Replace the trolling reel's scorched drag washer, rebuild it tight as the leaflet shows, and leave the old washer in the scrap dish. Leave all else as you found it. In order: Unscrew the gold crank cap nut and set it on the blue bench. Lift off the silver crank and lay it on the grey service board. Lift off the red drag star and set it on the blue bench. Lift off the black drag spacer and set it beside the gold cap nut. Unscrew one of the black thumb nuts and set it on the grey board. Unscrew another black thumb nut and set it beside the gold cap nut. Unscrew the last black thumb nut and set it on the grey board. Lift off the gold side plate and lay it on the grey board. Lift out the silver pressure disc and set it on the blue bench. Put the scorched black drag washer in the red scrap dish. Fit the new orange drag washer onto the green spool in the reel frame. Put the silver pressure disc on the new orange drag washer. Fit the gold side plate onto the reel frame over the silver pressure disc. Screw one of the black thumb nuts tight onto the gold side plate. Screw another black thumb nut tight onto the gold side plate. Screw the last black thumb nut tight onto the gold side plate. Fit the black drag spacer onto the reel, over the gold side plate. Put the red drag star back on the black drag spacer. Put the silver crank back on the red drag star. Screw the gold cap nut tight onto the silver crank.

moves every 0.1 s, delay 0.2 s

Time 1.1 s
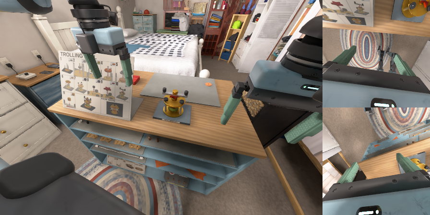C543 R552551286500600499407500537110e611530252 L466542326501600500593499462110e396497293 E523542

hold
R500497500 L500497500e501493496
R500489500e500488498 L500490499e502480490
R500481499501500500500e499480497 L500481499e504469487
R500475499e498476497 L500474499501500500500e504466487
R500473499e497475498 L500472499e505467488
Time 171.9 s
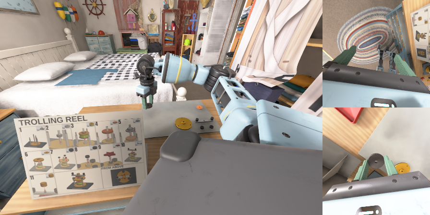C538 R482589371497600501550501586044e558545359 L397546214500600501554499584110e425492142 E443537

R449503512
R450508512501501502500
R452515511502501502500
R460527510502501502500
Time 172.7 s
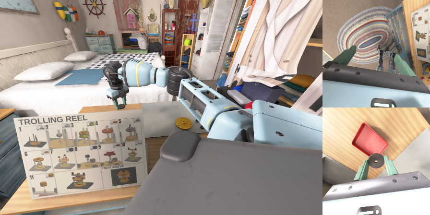C538 R441600380493600504553500585044e518547355 L397546214500600501554499584110e426492142 E443537

R494518502501501501500
R497508501
hold
hold
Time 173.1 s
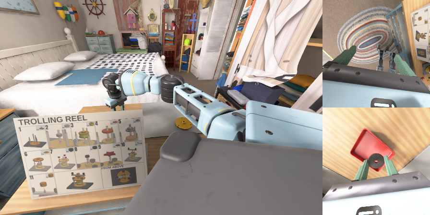C538 R436613381492600505554500584044e513553353 L397546214500600501554499584110e426492142 E443537

R498506499
R496513497
R495520496500499500500
R495523497e492507496
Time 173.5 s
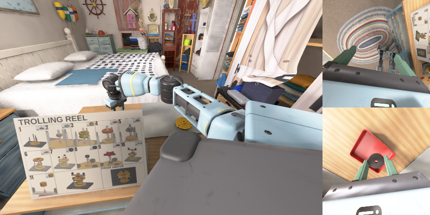C538 R435614382491599505554500584044e512554352 L397546214500600501554499584110e426492142 E443537

R498521499
R499515500
R501509500
hold
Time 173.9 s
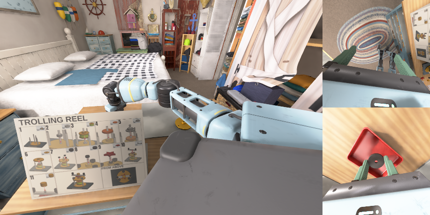C538 R433624380491599505553500585044e510558351 L397546214500600501554499584110e425492142 E443537

R500499500
hold
hold
hold
R500501500
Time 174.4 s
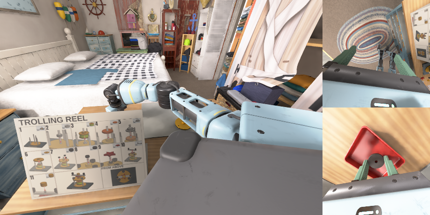C538 R433626380491599505553500585044e509559351 L397547214500600501554499584110e425492142 E443537

R500504500
R500505500
R500505500
R500505500
R500506500
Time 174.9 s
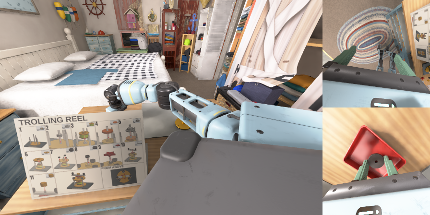C538 R433627380491599505553500585044e509559350 L397547214500600501554499584110e425492142 E443537

R500505500
R500500500
hold
hold
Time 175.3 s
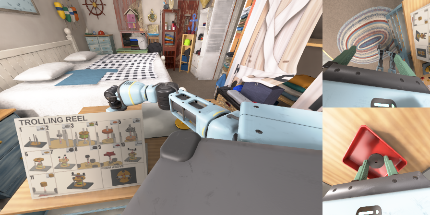C538 R433628380491599505553500585044e509560350 L397547214500600501554499584110e425492142 E443537

hold
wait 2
R500500500500500500515
R500498500500500499512
R500492500
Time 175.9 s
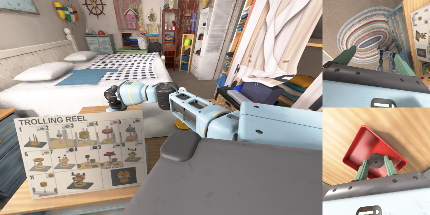C538 R433628380491599505553500585044e509560350 L397547214500600501554499584110e425492142 E443537

R500484500
R501479500
R503479501
R512483503
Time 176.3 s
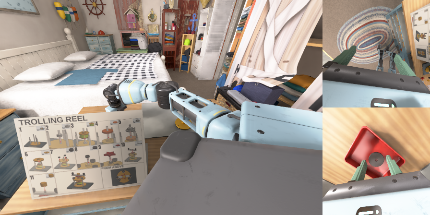C538 R433625380492600505553500585056e509558351 L397547214500600501554499584110e425492142 E443537

R522487506499500500500
R535488510
R543487512499500499500
R549490513
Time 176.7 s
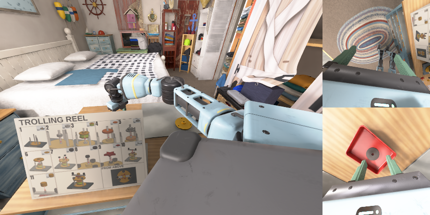C538 R437618381492600506553499585056e516555354 L397547214500600501554499584110e426492142 E443537

R551495513499500499504
R553498514
R552500513499500499500
R552501514499500498500
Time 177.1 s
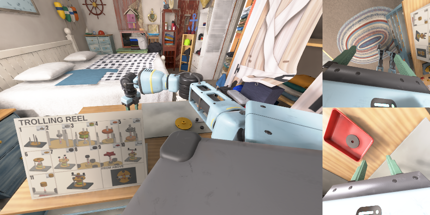C538 R459613387493600505553500585057e535552359 L397547214500600501554499584110e425492142 E443537

R552500514
R552500514499500499500
R552500514
R553500513499500499500
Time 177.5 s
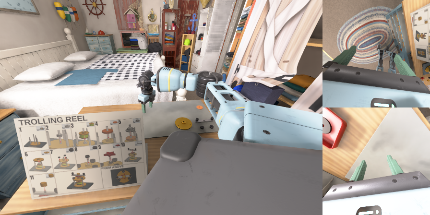C538 R482613394495600504553500585060e555552360 L397547214500600501554499584110e425492142 E443537

R553501513
R552501514499500499500
R552500514499500498504
R552500514
